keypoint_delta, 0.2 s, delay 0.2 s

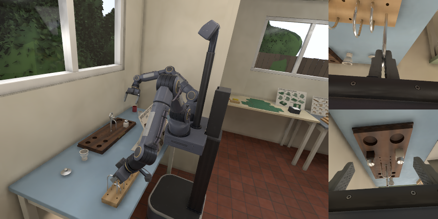R -251 537 1449, -17 82 -55, 95 0 -30, 107. L -157 581 574, -59 79 19, -31 0 -95, 5. Base. Camera 721, 4 37 93, 99 -11 0

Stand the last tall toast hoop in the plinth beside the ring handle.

R500500500500500500500500500 L486430520500501502497501493 B500500500
